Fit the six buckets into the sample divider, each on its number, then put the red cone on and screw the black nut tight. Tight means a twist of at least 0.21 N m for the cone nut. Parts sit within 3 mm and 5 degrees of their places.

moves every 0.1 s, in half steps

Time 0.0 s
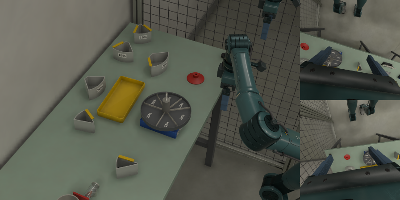C545 R609748588500600500466500406110e677709616 L569767518500600500466500406110e576725445

hold
B503499503
B511495513
B523490526
B535485539
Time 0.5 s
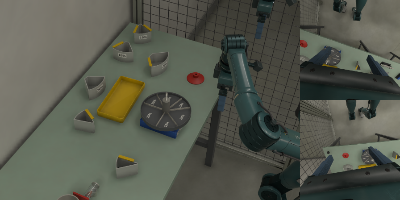C545 R601748589500600501471500404110e670709620 L564767517500600500471500404110e575725445

B545481549
B553478558
B558476564
B562476568
B563476569
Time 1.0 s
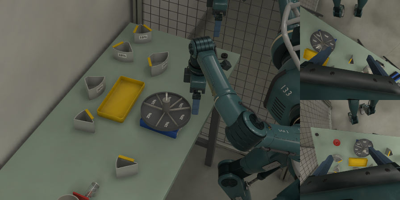C545 R560748591500600500493500400110e623709635 L539767513500600500492500400110e567725445

B562476568
B557477564
B550480556
B541483546
B532487536
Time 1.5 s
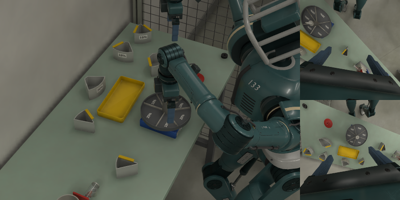C545 R522749584500600500513500401110e573709640 L518767504500600500513500401110e558725442

B521491524
B509496511
hold
hold
hold
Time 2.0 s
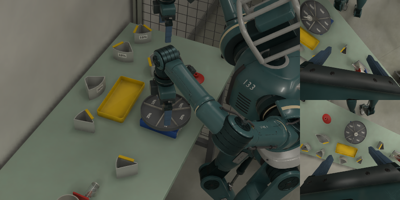C545 R518748582500600500516500401110e563709640 L516767502500600500516500401110e557725441

hold
hold
hold
hold
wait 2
R499500501
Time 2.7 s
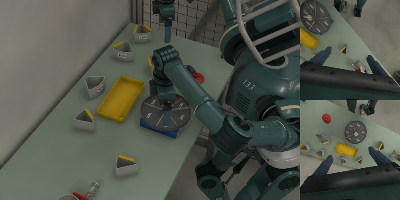C545 R517748582500600500516500401110e563709640 L515767502500600500516500401110e557725441

R496498507499502501500
R490496518496504504500
R484494529493506507500e517508520
R478492541490506507500e521510524
R475490549489508508500e524516530
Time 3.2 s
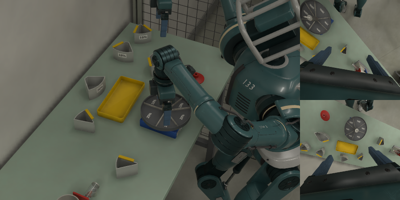C545 R513747589496600494512495401110e565711644 L515767502500600500516500401110e557725441

R471492559487510510500e526524536
R466494572484512512500e530530540
R466498583483512514500e533538546
R466504591481512515500e533546549
R464512598481512515500e533554549
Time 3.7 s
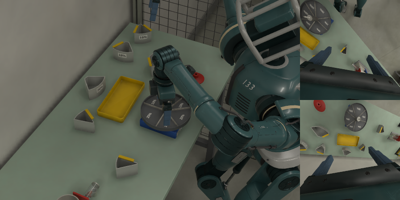C545 R505746609483596480503480402110e573720655 L515767502500600500516500401110e557725441

R464522604479512515500e530562549
R466536605479510515500e527570549
R466552603480508514500e520578544
R463568597480506514500e513588540
R459584584480504514500e505596534
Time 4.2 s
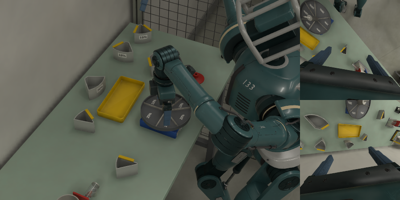C545 R495759636469588463500461408110e579739667 L515767502500600500516500401110e557725441

R455598568481500512500e492600527
R452610549484496510500e481602518
R447616526486490508500e470598507
R441620499489486508500e458594496 Le500502500
R437622475494482508500e449590488
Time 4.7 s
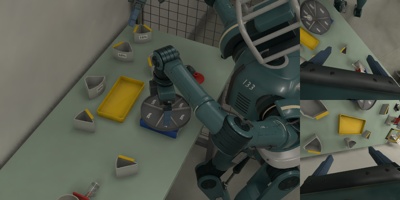C545 R483785644465579450509450414110e573765671 L515767502500600500516500401110e557725441

R430612445497476511500e435584476
R433608425500472508500e430570468
R448592423504470501500e430544465
R465574429507470496500e436524465
R477560436510472493500e440510466
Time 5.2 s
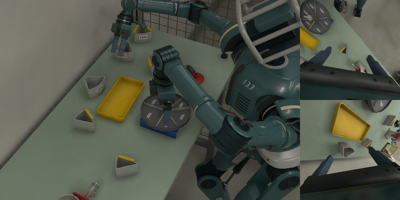C545 R468812625478579443534451420110e555781663 L515767502500600500516500401110e557725441

R480552439513472493500e440504464
R480544442517470495500e441494462
R480534444518470496500e443486461
R480524453520472498500e444480459
R481516460521472499500e447472459
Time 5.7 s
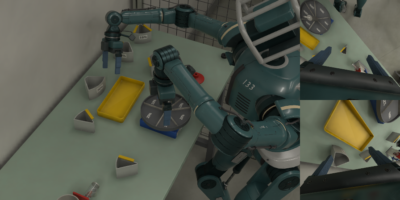C545 R463822611495588452553462424110e540779652 L515767502500600500516500401110e557725441

R481508469524474499500e454464461
R479500478527474502500e457464461
R479492487527476502500e463464461
R479486493525480503500e470462466
R479480498525484503500e471458467
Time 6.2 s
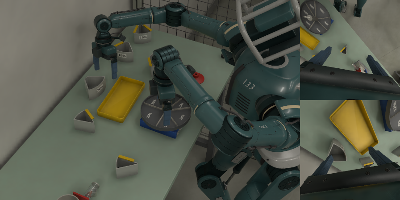C545 R457820607502596473569479430110e529770642 L515767502500600500516500401110e557725441

R480476505525484503500e477460467
R481474510524486505500e478460471
R483474511521488505500e485462476
R484474512520492503500e489468477
R486474511517494503500e493474481
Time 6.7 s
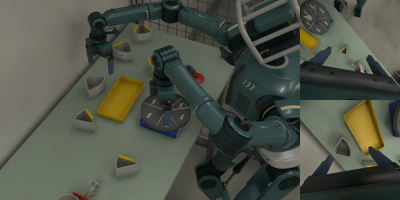C545 R453814609501600493576495436110e525760635 L515767502500600500516500401110e557725441

R488476511514494503500e495478486
R493482510511496503500e492482489
R496488510507498502500e497488494
R498496507504500499500e497496494
Re499498496
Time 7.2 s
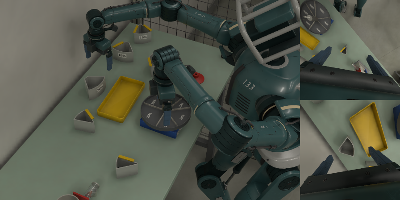C545 R451811611500600500578500437110e524756633 L515767502500600500516500401110e557725441

hold
hold
hold
R492512489500506500460 L503496480500496500500
R482528476500514500460 L508494456500492500500
R471548461500524500460 L513488424500486500500
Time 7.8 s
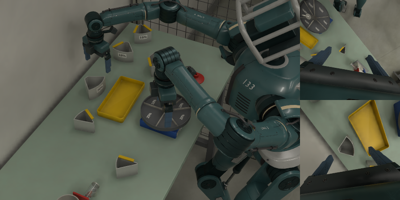C545 R450813609500600500575500434110e522757629 L516766498500600500519500402110e559726438

R465564456500528500500 L519486401500482500500e553512437
R471572464500522500500 L522482384500478500500e565514432
R483568480500512503500 L523482377500476500500e568520435
R493554493500506503460 L522486376500476500500e568528440
R497538497500502500460 L522492382500478500500e562530449
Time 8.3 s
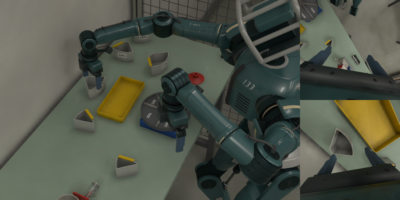C545 R444830602500600500563500422084e517766618 L522762469500600500537500407110e575731422

R497518500500500500460 L519504398499480499500
R500506500500500500460 L514516417499484499500
R500500500500500500461 L508524451
L505524476500496500500
L502518493
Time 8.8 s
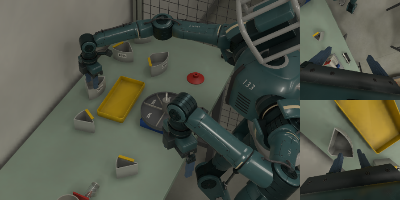C545 R444832602500600500563500422039e516767617 L525766451500600501548500412110e585738414

hold
hold
hold
R507504499499498501500
R513508496
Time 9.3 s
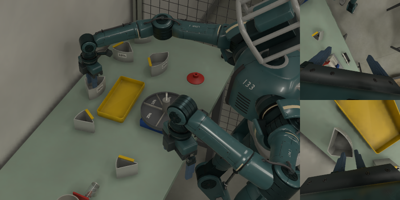C545 R444832602500600500563500422027e517767618 L525767451500600501548500412110e585738414

R513514496500498500500
R509518497
R504530499
R501536501
R500538500
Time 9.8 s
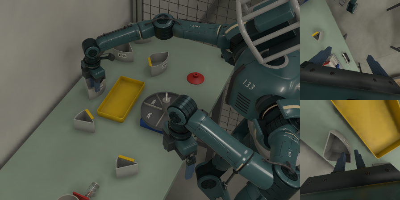C545 R446838601500600500564500423027e517770620 L525767451500600501548500412110e585738414

R500532500
R500518497
hold
hold
R500500500500500500473
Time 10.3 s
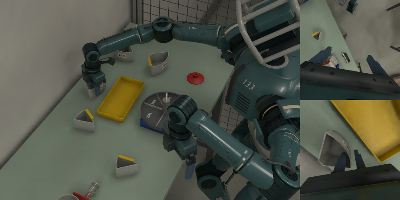C545 R446843601500600500564500423027e517772619 L525767451500600501548500412110e585738414

hold
hold
hold
hold
hold
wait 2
